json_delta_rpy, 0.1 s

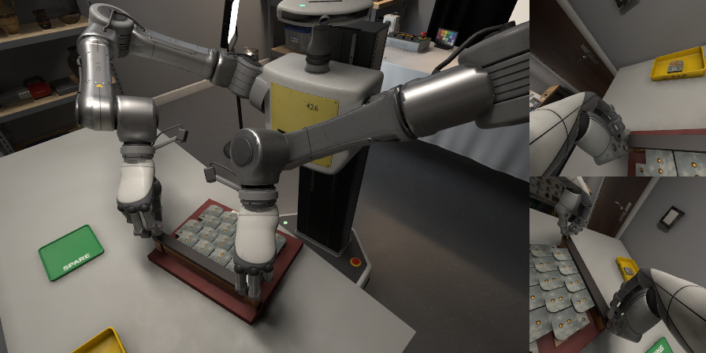R 591 -66 98, 0 0 -100, 80 60 0, 19, tips 16 32 134, 26 67 136, 7 66 135, -11 46 62. L 563 186 97, 0 -1 -100, -80 -60 1, 18, tips 16 -34 134, 26 -68 135, 6 -67 135, -11 -46 61. Base. Camera 772 408 589, -58 -50 -64, -63 78 -4

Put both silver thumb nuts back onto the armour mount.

{"right": {"position": {"x": 0.0, "y": 0.7, "z": 0.0}, "grip": 0.03}, "left": {"position": {"x": -0.7, "y": -0.3, "z": 0.1}, "grip": 0.03}}
